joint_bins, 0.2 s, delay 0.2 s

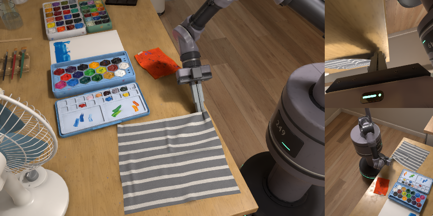R joints 43 56 91 12 90 -2, 410 -140 774, 4 79 -62, -100 5 0, 1. Torso joints 19. Camera 703 442 1480, -18 -65 -74, -96 27 0

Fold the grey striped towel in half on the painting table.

128 128 128 128 128 128 57 128
